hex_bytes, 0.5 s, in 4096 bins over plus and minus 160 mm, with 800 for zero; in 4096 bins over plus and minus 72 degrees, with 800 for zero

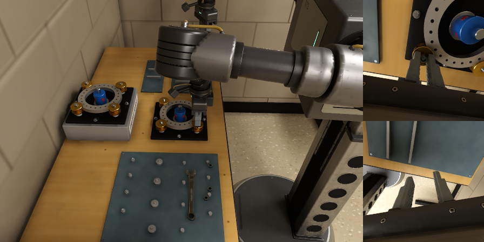R 97 567 1131, 0 100 0, -41 0 91, 36. L 56 670 723, -1 100 0, 2 0 100, 12. Base. Camera 727, 0 68 73, 100 0 0

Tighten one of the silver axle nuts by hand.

800800800800800800AD4802804802801800806C01800800800
